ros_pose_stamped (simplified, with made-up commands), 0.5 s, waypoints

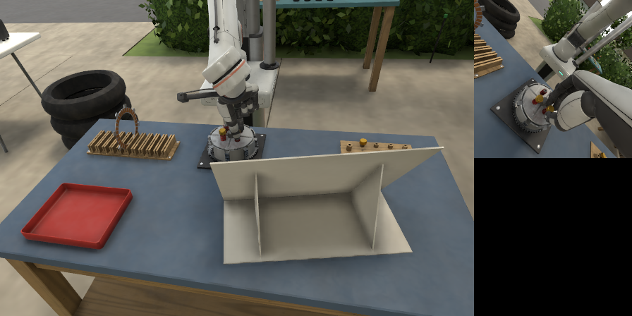R 553 130 104, -7 9 -99, -98 -20 5, 12, tips 22 50 176, 34 84 178, 9 83 177, -14 58 83, -30 58 75. Base. Camera 1304 315 636, -75 -19 -64, -19 98 -7
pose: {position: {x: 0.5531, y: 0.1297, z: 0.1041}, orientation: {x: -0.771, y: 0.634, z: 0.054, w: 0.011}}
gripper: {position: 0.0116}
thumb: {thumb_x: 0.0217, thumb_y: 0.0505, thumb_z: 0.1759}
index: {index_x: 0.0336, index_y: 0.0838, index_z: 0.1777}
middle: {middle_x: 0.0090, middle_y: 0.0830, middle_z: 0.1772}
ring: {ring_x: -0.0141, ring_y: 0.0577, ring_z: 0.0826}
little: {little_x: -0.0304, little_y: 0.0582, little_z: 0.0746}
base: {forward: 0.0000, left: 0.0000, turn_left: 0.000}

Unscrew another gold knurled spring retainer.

pose: {position: {x: 0.5510, y: 0.1310, z: 0.1038}, orientation: {x: -0.986, y: 0.158, z: 0.043, w: -0.025}}
gripper: {position: 0.0000}
thumb: {thumb_x: 0.0227, thumb_y: 0.0615, thumb_z: 0.1720}
index: {index_x: 0.0328, index_y: 0.0789, index_z: 0.1757}
middle: {middle_x: 0.0088, middle_y: 0.0797, middle_z: 0.1757}
ring: {ring_x: -0.0150, ring_y: 0.0613, ring_z: 0.0795}
little: {little_x: -0.0302, little_y: 0.0588, little_z: 0.0725}
base: {forward: 0.0000, left: 0.0005, turn_left: 0.000}
